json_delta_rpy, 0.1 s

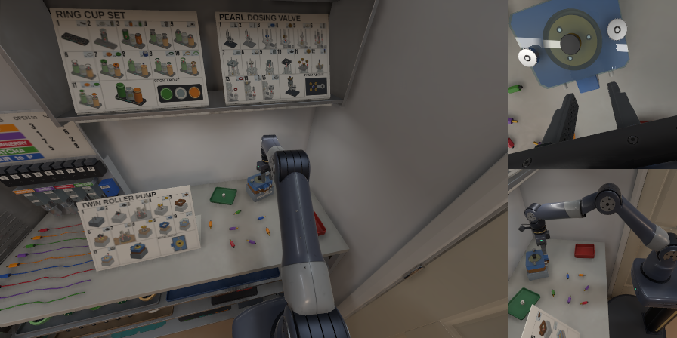R 686 -76 159, -2 0 -100, 33 -94 -1, 39. Base. Camera 27 136 774, 77 -16 -62, -20 -98 0

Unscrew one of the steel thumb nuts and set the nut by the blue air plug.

{"arm": {"position": {"x": 0.6, "y": 0.3, "z": -1.5}}}
